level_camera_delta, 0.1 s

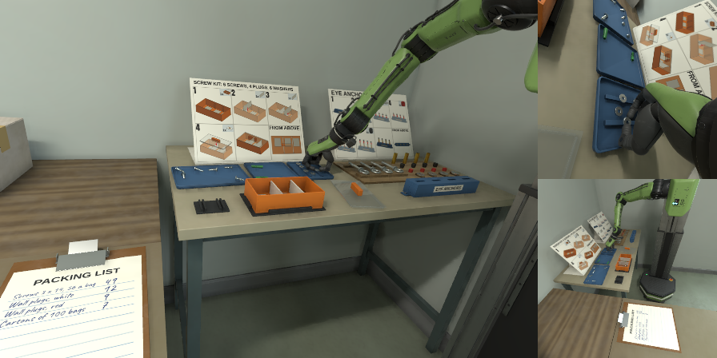R 207 349 980, 14 97 22, -96 7 27, 5, tips 17 31 106, 18 59 107, 7 44 70, -10 41 62. Base. Camera 1156, 4 37 93, 99 -11 0

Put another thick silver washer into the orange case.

R498485496510502497498t500501499i500498499m500500499r500501499 B500500500
